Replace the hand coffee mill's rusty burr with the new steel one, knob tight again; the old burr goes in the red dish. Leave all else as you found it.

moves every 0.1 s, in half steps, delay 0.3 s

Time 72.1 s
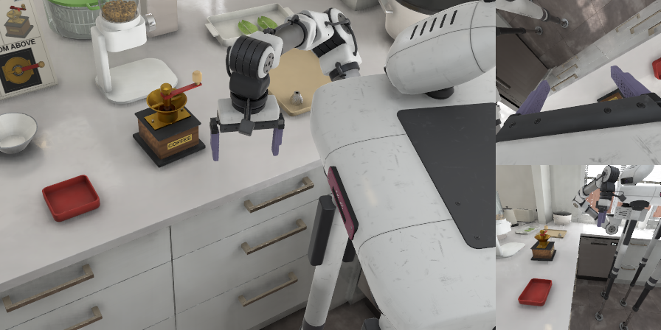C544 R506717484500600500402500482110e551689557

hold
R500496500
R500482500e500482500
R500466500e500464500
R501450498e500452500
R500444500e501450498
R500446500e501450498
R500452500e501452498
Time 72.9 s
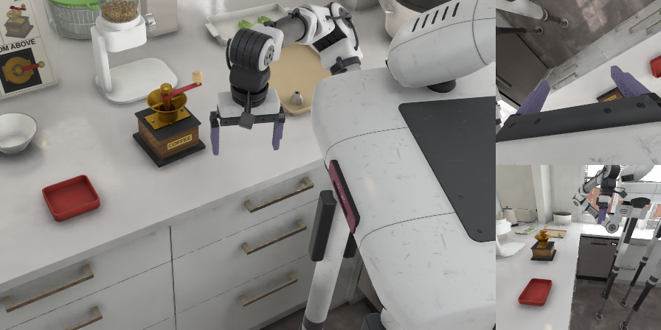C544 R506712485500600500402500482110e551685556

R500456500e500456500
R500458500e500458500
R500468500e499462502
R500482500e499474504
hold
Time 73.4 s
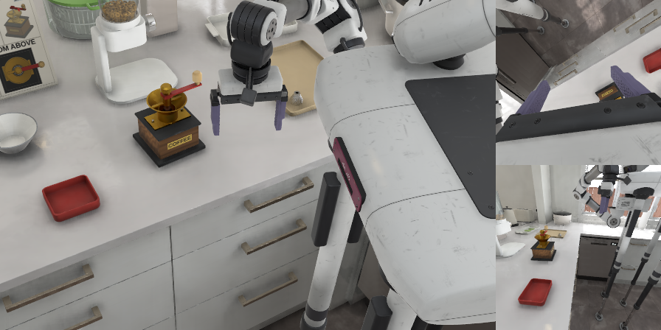C544 R506697484500600500402500482110e551671556

hold
hold
hold
R488506519500508500460
R473516542500516500460
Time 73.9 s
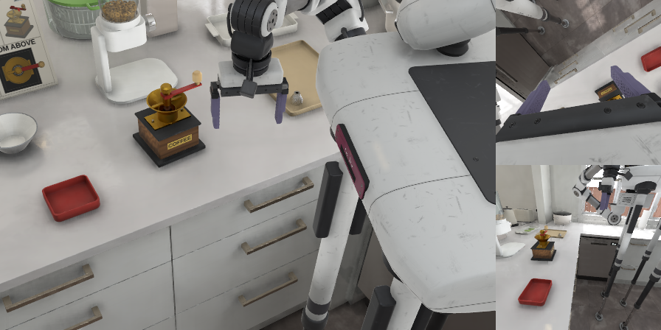C544 R506695485500600500402500482110e551667557

R456524571500526500460
R445528588500532500500
R441534595500538500460
R441536595500538500460
R440534597502538501465
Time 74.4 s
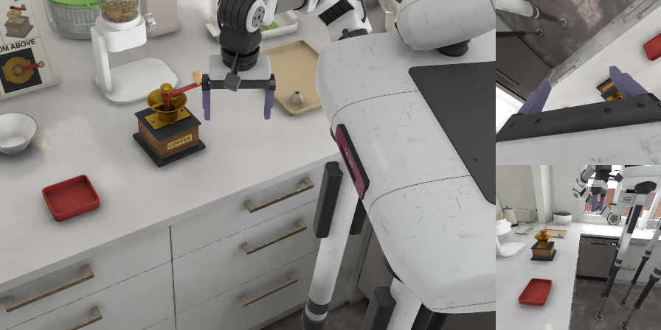C544 R500699494500600500400500495099e554670559

R440532599502538501500
R437532600501538502500
R435534600501538502500
R434534599502538501500
R434532597502538501500e480512498
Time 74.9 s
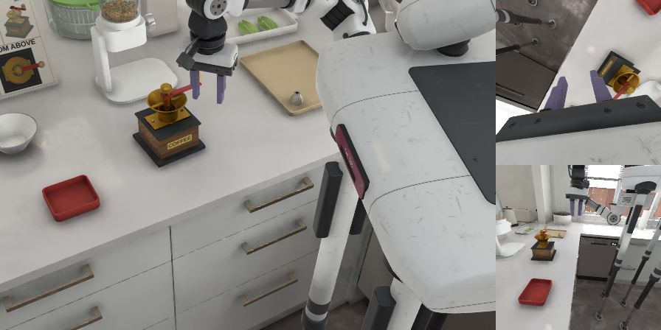C544 R485707519501600500404501528042e558676564

R438532597502538501500e478508496
R443532596501538502500
R443534594501538502500
R445536588501536502500
R456536566500528500500
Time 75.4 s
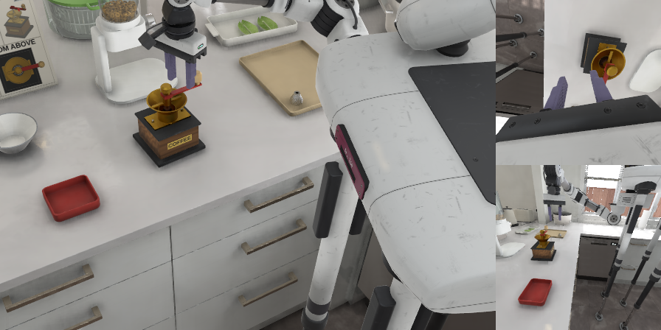C544 R468716544501600500419501558042e554680564

R469532541500518500500
R484520518
hold
hold
hold
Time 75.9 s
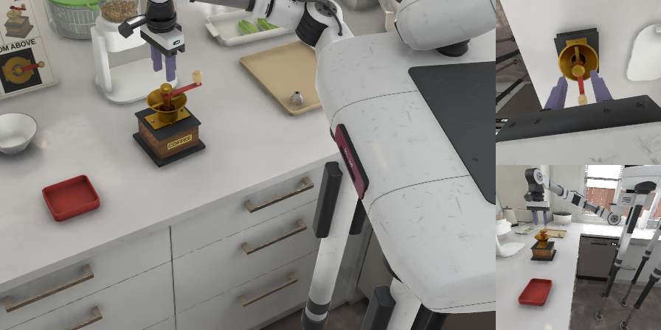C544 R458725561501600499435501576042e546685563

R504514499
R508528500e514506508
R509538498
R505538497
R501536496
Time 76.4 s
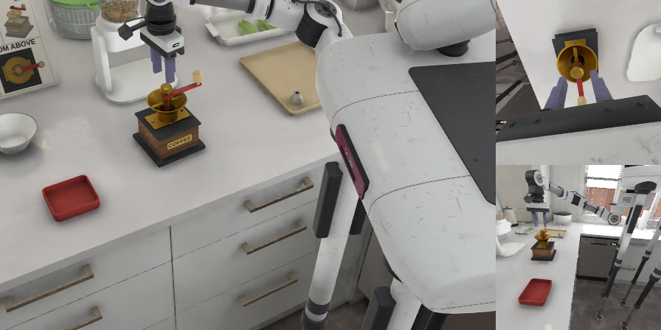C544 R458727561500600500435500576042e546686564

R502530501
R502518501
hold
hold
hold
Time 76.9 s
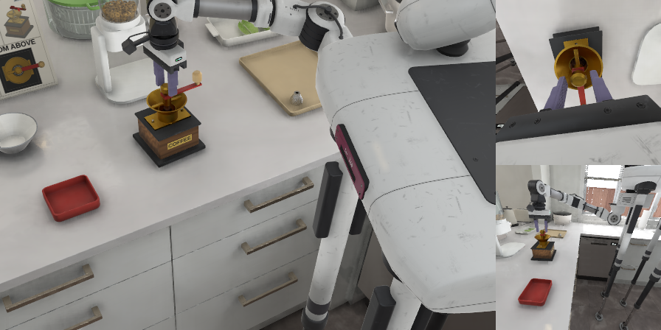C544 R459735561500600500435500576042e548690566

R500500500500500500478
hold
hold
hold
hold
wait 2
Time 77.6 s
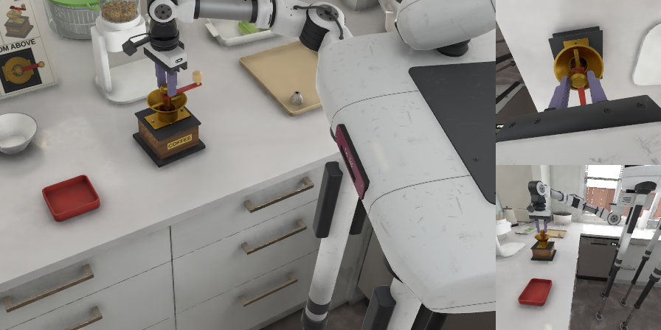C544 R459736561500600500435500576027e548690566

R501500498500500500490
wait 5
R500500500500456500500e500502500
R500500500500410500500
R501498498500386500500e499510502
R501498498500386500500
R503498497500386500500
R503498497500386500500e497514503
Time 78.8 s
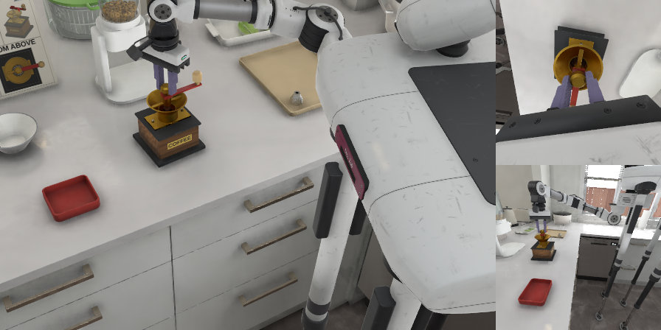C544 R459736561500600500411500545027e548691566

R503498497500386500500
R506498495500386500500e501506502
R506498495500384500500
R505498497498384499500
R505498497499386498500e498510501
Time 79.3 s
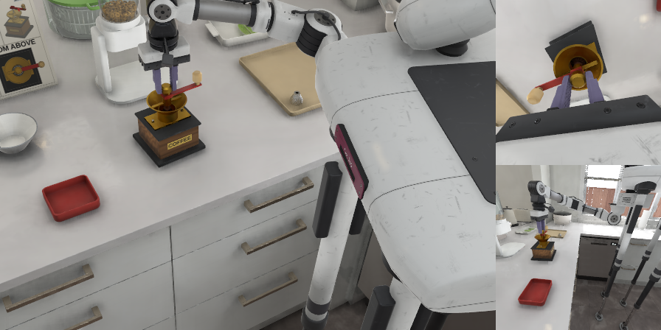C544 R458736561500600501414500449027e547695567

R504498499499386498500
R506498500501386498500e502502501
R506498500501386498500e502490499
R506498502501386498500e505480497
R506498502501386498500
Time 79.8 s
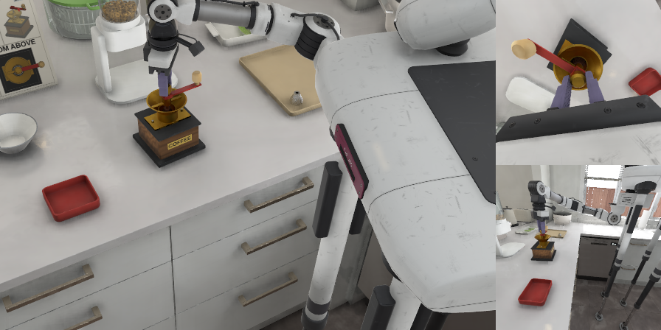C544 R458736560499600500497500400027e547697567

R505498504501386498500e500502500
R505498504501386498500
R505498504502386499500e498506501
R505498504502388501500
R503498503502388501500e506486500
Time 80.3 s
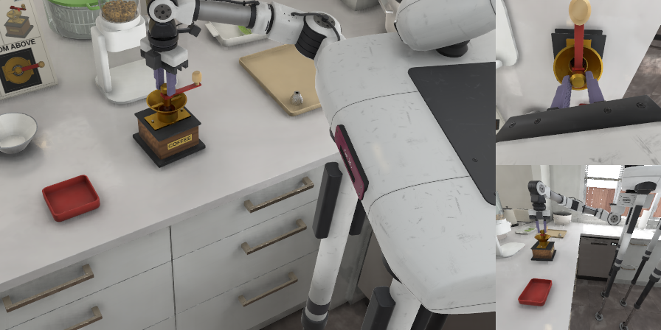C544 R458736560499600499583500445027e547697567

R503498503500386500500e505476497
R503498503500386500500
R503498503500386500500e502500501
R501496502500386500500
R499498502500394500500
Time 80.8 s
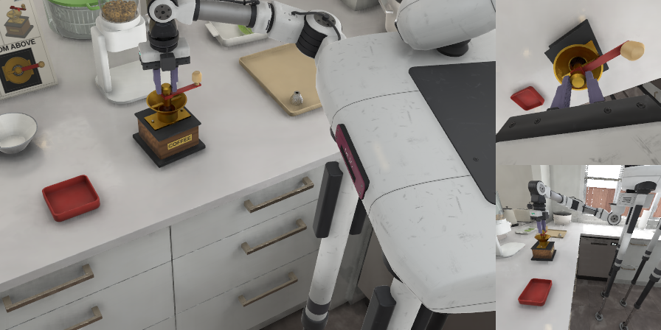C544 R459736560500600499587500549027e547696567

R499498502500432500500
R499498502500472500500
hold
hold
R500500500500500500500
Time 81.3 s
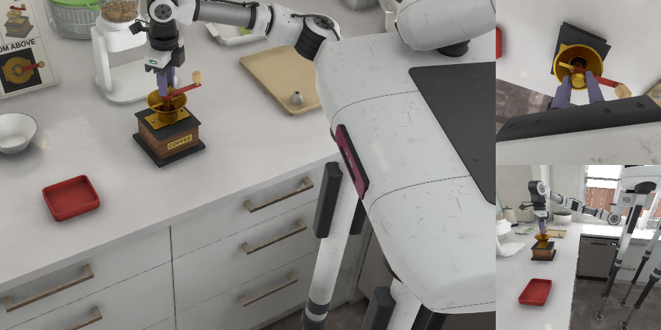C544 R459736560501600500534500594027e546698567

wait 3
R500500500500500500514
R500500500500500500509
hold
hold
R500500500500504500500
R500500500500538500500
R499498502502580501500e504490499
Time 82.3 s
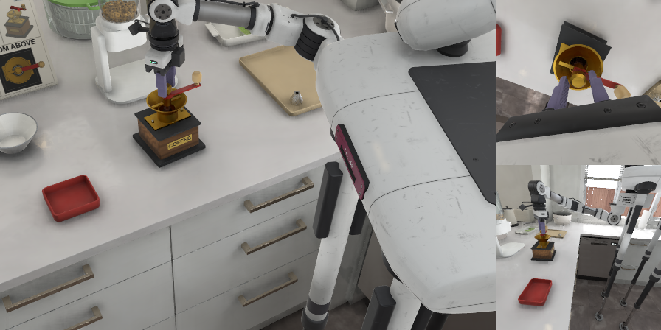C544 R459736560501600500533500594040e546698567

R501498502500606500500
R502498501500614500500
R500500500500614500500e502490499
R498500499500614500500
R500498500500614500500e501486498
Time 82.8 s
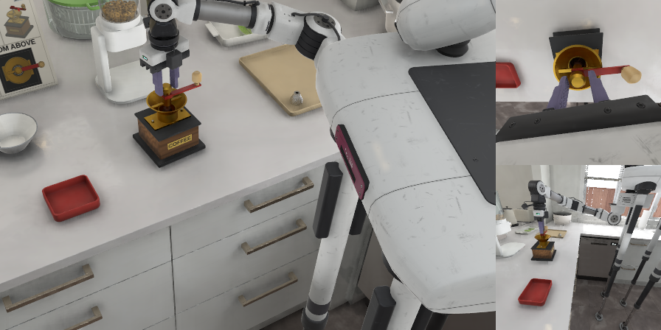C544 R459735560500600499584500554036e547697567

R500500500500614500500
R500500500500614500500e505482497
R498502499500614500500
R500500500500614500500
R500500500500614500500e501488498
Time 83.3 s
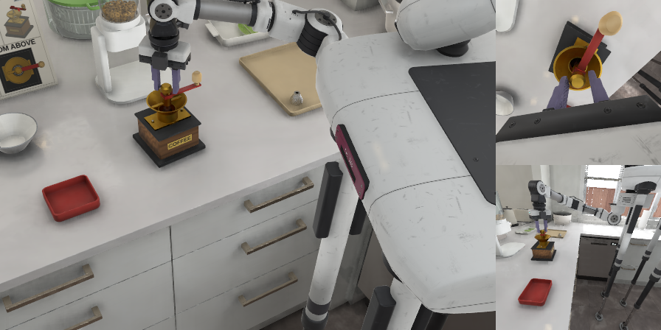C544 R459735560500600500594500467036e547695567

R500500500500614500500
R500498500500614500500e501482496
R500498500500614500500
R500498500500614500500e504480495
R500500500500614500500
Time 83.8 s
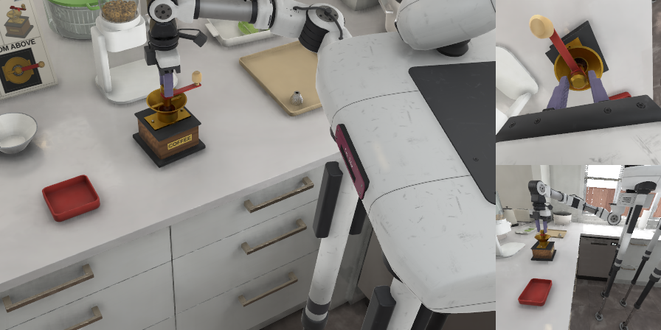C544 R459735560500600500523500403036e548691566

R500500500500614500500e504480495
R498502499499614502500
R499500498499614502500e504476493
R500500500500614500500
R502498501500614500500
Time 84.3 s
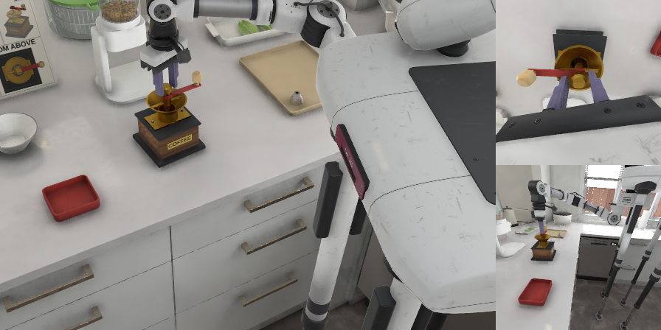C544 R459735560500600501423500436036e549686565

R502500501500614500500
R502500501500614500500e504500501
R500500500499614502500
R500502500499610502500
R500500500500578500500e502486494
